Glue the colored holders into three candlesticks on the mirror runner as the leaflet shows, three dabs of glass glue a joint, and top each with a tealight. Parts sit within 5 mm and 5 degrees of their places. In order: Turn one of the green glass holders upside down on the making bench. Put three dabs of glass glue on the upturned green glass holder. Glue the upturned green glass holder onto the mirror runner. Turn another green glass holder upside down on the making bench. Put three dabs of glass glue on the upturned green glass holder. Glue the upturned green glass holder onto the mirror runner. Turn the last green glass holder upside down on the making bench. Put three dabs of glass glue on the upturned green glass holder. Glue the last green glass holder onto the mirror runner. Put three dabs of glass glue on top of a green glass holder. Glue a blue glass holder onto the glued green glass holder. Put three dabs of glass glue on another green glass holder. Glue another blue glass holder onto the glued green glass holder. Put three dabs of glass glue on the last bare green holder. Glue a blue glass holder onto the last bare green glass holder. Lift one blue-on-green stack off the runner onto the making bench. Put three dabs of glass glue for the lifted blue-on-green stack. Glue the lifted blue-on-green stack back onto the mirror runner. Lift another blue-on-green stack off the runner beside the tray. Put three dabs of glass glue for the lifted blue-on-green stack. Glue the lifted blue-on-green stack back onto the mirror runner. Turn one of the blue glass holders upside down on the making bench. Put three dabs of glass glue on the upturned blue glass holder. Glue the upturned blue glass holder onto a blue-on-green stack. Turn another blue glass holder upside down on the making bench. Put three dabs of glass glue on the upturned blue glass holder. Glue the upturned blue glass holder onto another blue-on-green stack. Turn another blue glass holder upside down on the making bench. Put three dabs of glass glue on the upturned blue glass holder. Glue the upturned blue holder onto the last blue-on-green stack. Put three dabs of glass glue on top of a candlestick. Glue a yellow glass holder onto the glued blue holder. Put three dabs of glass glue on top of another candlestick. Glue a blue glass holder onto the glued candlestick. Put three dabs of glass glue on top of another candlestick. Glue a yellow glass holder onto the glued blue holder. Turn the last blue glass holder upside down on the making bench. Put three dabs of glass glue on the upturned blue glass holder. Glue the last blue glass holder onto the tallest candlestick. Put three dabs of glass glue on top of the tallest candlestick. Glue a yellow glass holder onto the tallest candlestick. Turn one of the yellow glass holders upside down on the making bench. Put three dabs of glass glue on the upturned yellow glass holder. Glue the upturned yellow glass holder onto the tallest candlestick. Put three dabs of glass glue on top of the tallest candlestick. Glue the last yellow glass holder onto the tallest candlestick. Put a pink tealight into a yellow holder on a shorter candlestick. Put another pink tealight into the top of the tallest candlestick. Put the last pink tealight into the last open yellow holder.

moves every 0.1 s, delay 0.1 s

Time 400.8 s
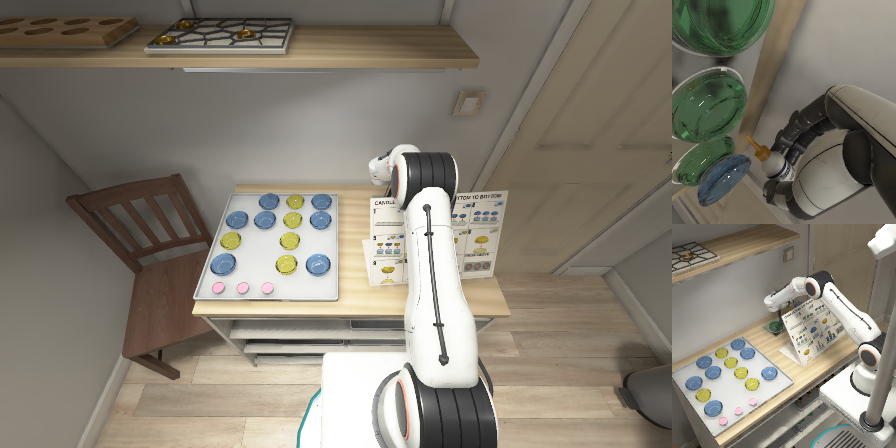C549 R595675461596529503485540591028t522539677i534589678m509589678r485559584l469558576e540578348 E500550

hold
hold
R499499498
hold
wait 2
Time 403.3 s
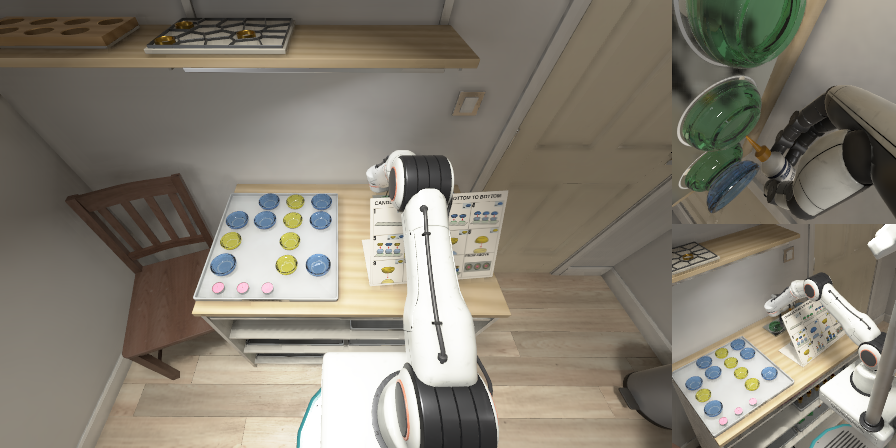C549 R594680460597525504485541590027t521540677i533588678m508589677r486561580l469559572e539580349 E500550

hold
R501500499
R500500500
R500500500
hold
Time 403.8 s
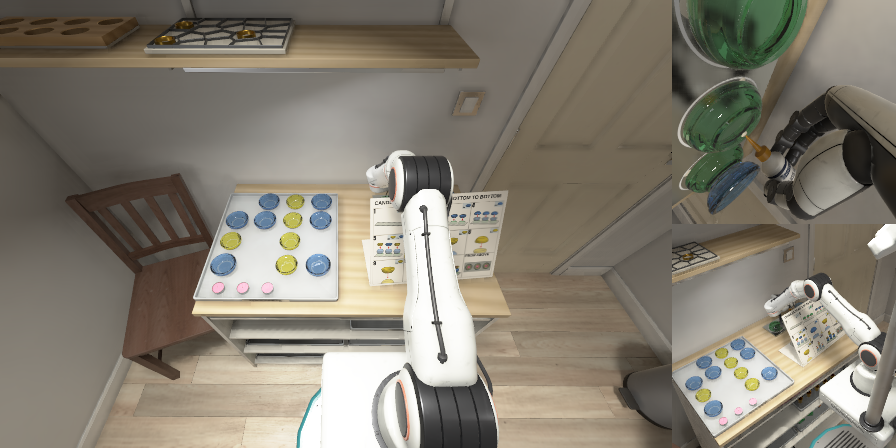C549 R594680460597525504485541590027t521540677i533588678m508589677r486561580l469559572e539581349 E500550

hold
hold
R501497500t501511497i500496499m500495498
R501494500t500509498i500497500m500495499
R500493500t500508498m500496499
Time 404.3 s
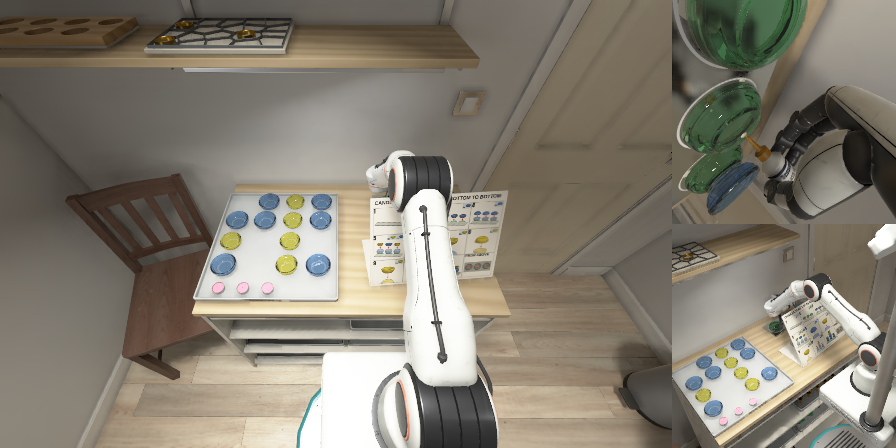C549 R594680460597525504485541590027t521540677i534588678m508589677r486561580l469559572e539581349 E500550

R497493499t500507498
R491497498t500506498
R487499496501501500500i499497499r500500501l500500501
R488500496t500506499r500499501
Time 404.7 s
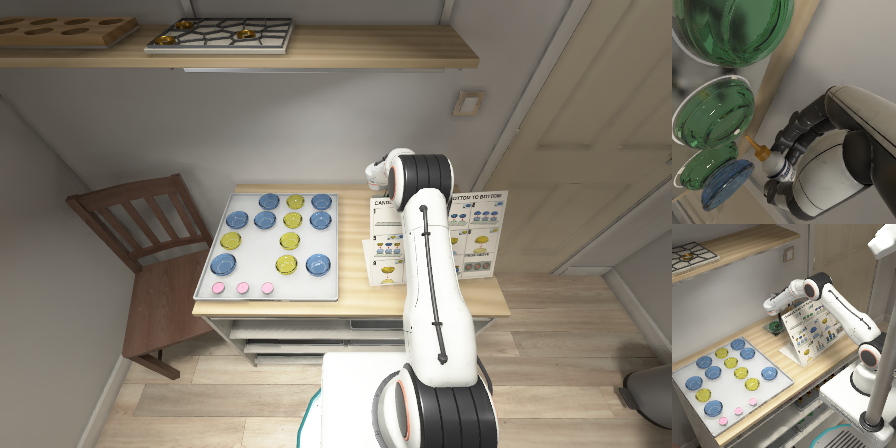C549 R592678460597525505485540590028t521540676i534588678m509589678r486561580l469559572e538580348 E500550

R492500497m500496499r500499502l501500502
R496500498i500498499m500497499l501499501
Rl501499501
Rr500500501
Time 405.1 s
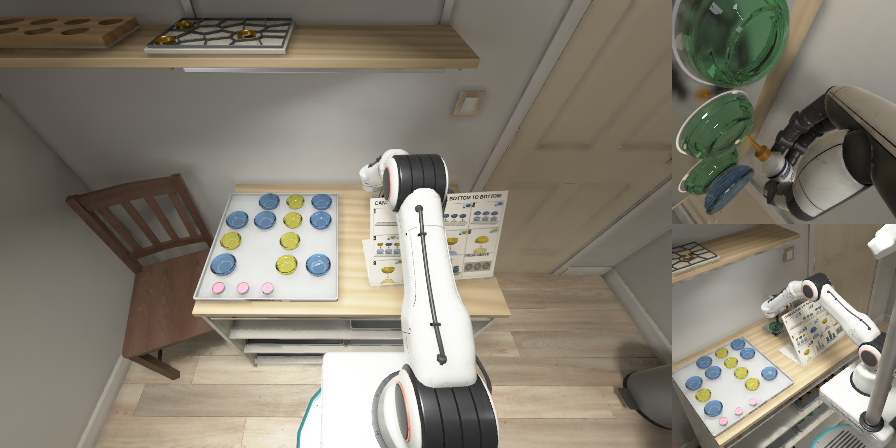C549 R589679459597525504486540591028t521540677i533588678m509589678r486560582l469559574e536580348 E500550

hold
Rt500507498i500497499m500496498l501500501
Rt501511498i499495499m500494498
Rt501513497i499494499m500493497r499500498l500501499
Rr499501497l500501498
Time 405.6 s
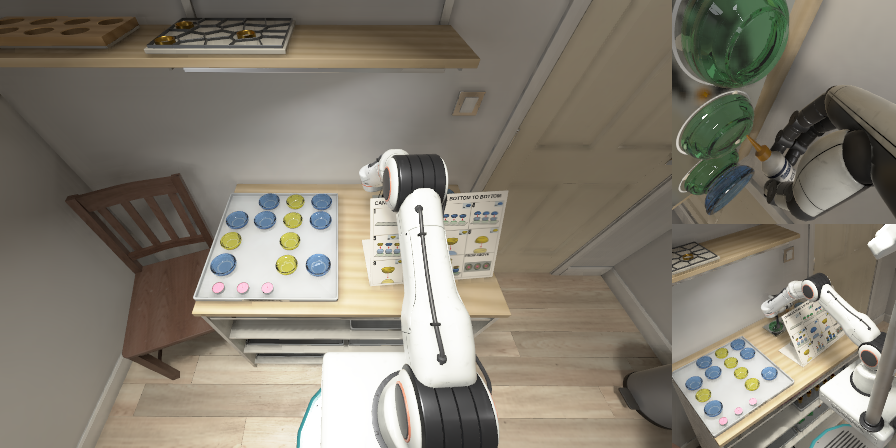C549 R589679459597525504486540591027t521540677i534588678m509589678r486560583l470558575e536580348 E500550

Rl500501498
Ri499494498
hold
hold
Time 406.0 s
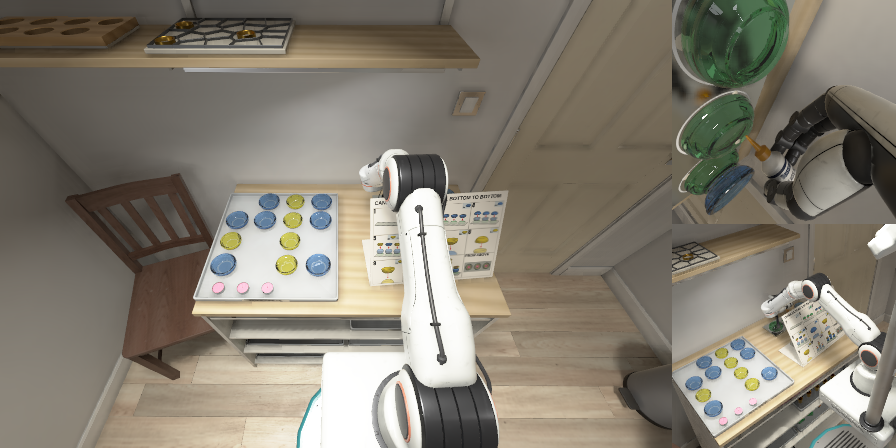C549 R589679459597525504486540591027t521540677i534588678m509589678r485561580l469559573e536580348 E500550

R499500498
R497501497
R497501497
R498501498
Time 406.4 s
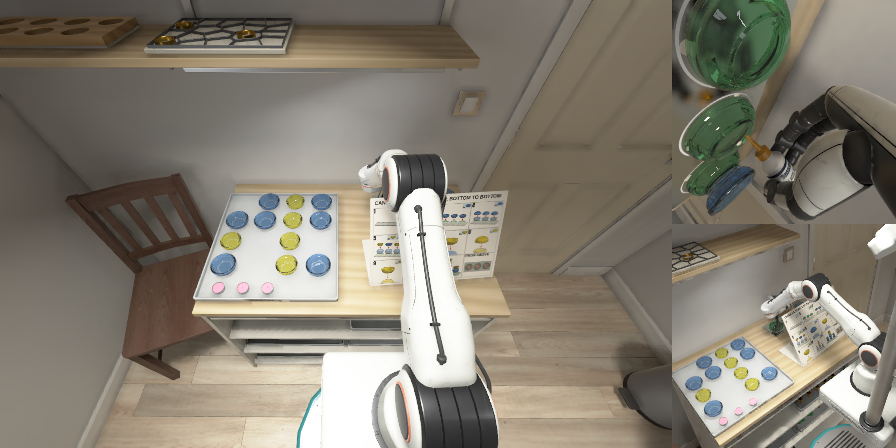C549 R588679459597525504486540591027t521540677i534588678m509589678r485561580l469559573e536580348 E500550

R499501498
R499501498
hold
hold
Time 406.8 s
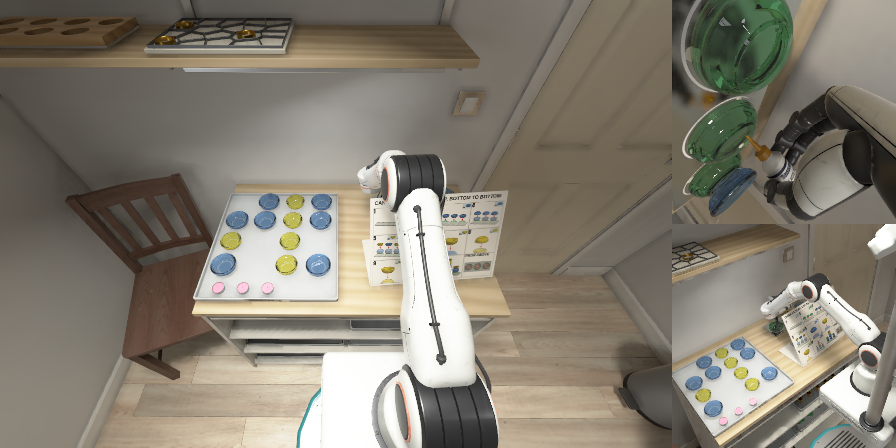C549 R587680458597525504486540591027t521540677i534588678m509589678r485561580l469559573e535580348 E500550

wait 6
R501496500
R502494500t501510498i499496499m500495498r500501499l500500499
R505493498t501509498
R508494496500500501500t501508498i500497499m500496499
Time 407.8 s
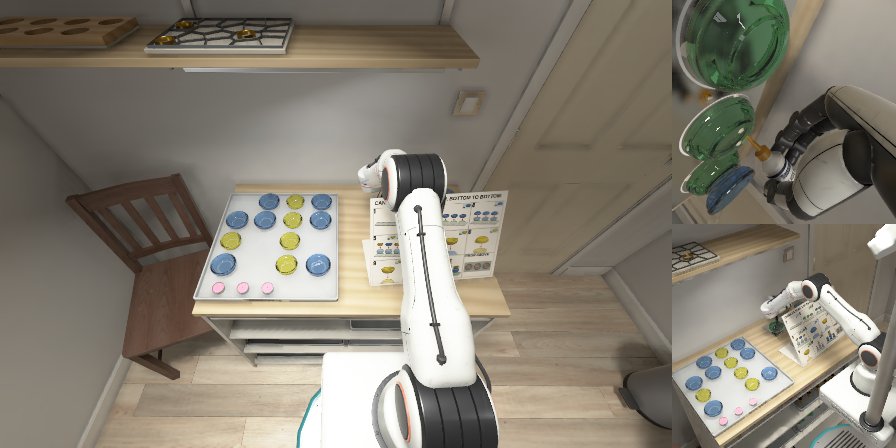C549 R588679459597525504486540591027t522540677i533588678m509589678r485561580l468559572e536579348 E500550

R510497492t500507498l501500500
R512501489r500499500l501500501
R510503490t500506499r500499501
R507501493r500499502l501499502
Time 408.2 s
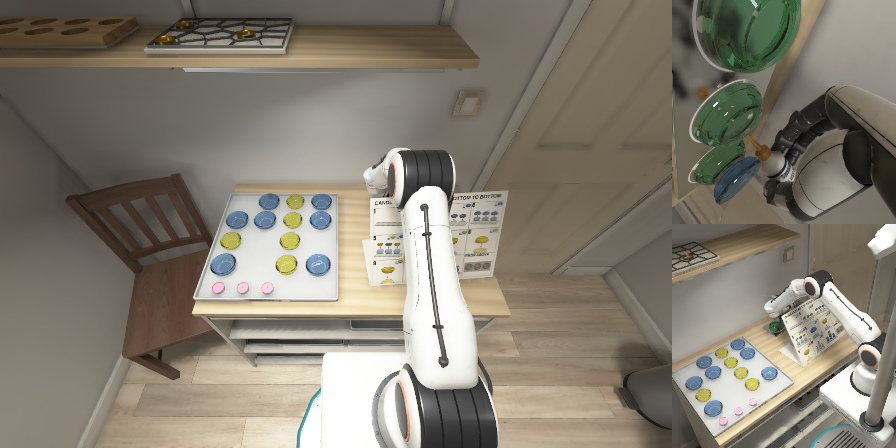C549 R592678455596526504486540591027t522540676i534588678m509589678r486561580l469559572e538576347 E500550

R504500496i499498500
Rm499497499
Rr500499501l501500501
Ri500497499
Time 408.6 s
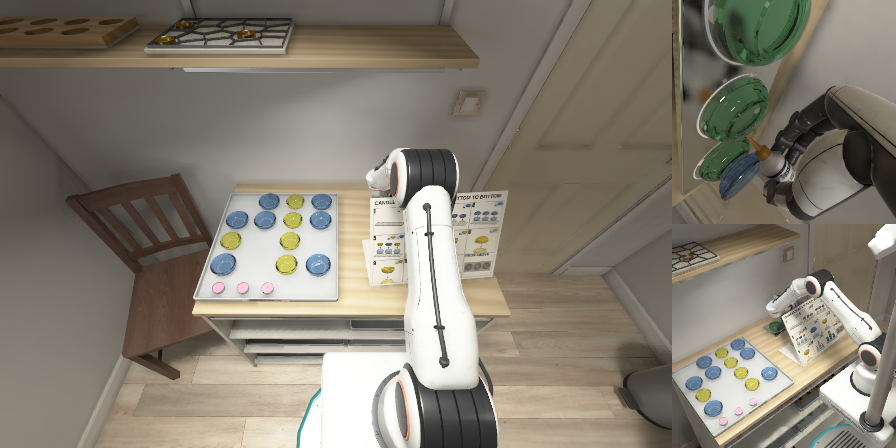C549 R593679454596526504486540591028t522540677i534589678m509589678r486560582l469558574e539576346 E500550

Rt500507499i500496499m500496499l501500501
Rt501511497i499494498m500494497
Rt501513497i499494498m500493497r500501498l500501499
Rt501514496i499493498m500492497l500501498
